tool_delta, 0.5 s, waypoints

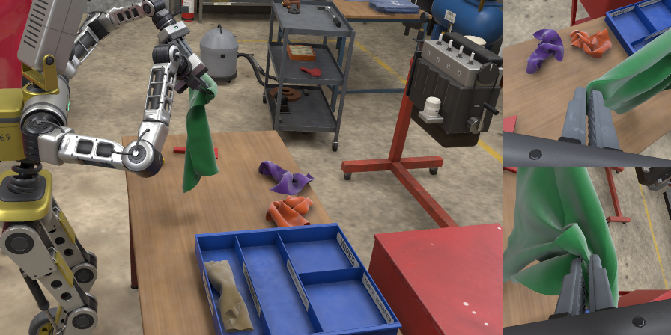R -97 656 1642, 45 64 62, 72 -67 17, 6. L -155 652 1892, 64 71 -30, -42 0 -91, 5. Base. Camera 1130, 4 49 87, 100 -7 0

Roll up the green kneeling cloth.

R474465526506495486499 L475509531500500500502 B500500500
